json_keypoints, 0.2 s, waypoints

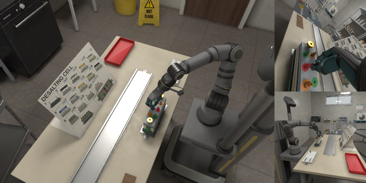R 352 186 124, 2 4 -100, 65 76 4, 6, tips 12 30 104, 20 48 105, 5 49 105. Base. Camera 189 754 1033, 24 -54 -80, -92 -40 0
{"arm": {"points": [350.1, 181.8, 243.8, 343.7, 176.1, 123.4, 360.7, 196.2, 124.5], "thumb": [12.5, 29.7, 104.1], "index": [20.3, 48.4, 105.1], "middle": [4.9, 48.9, 105.0]}, "base": [0.0, 0.0, 0.000]}

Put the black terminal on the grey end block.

{"arm": {"points": [350.7, 182.2, 241.6, 346.2, 178.8, 121.3, 359.1, 194.0, 122.1], "thumb": [12.7, 34.1, 102.6], "index": [19.3, 44.4, 104.1], "middle": [4.8, 47.6, 104.6]}, "base": [0.0, -0.7, 0.000]}
